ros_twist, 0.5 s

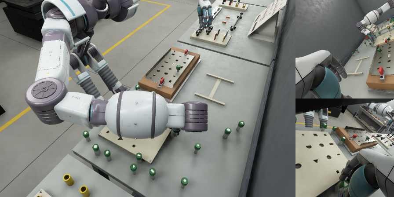R 740 -247 902, 0 0 -100, -60 80 0, 18, tips 22 39 154, 34 76 155, 9 78 154. L 523 484 1028, 29 -29 -91, -64 65 -41, 50, tips 21 -23 154, 30 -93 154, 6 -93 154. Base. Camera 925 -699 1567, -41 57 -71, 82 58 0

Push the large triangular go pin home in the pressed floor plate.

right_twist: {linear: {x: 0.000, y: 0.000, z: -0.009}, angular: {x: 0.00, y: 0.00, z: 0.00}}
right_gripper: {position: 0.000}
right_thumb: {thumb_x: 0.002, thumb_y: 0.025, thumb_z: -0.008}
right_index: {index_x: -0.002, index_y: -0.011, index_z: -0.005}
right_middle: {middle_x: -0.002, middle_y: -0.009, middle_z: -0.005}
left_twist: {linear: {x: 0.000, y: 0.000, z: 0.000}, angular: {x: 0.00, y: 0.00, z: 0.00}}
left_gripper: {position: 0.049}
left_thumb: {thumb_x: 0.000, thumb_y: 0.000, thumb_z: 0.000}
left_index: {index_x: 0.000, index_y: 0.000, index_z: 0.000}
left_middle: {middle_x: 0.000, middle_y: 0.000, middle_z: 0.000}
cmd_vel: {linear: {x: 0.000, y: 0.000}, angular: {z: 0.000}}
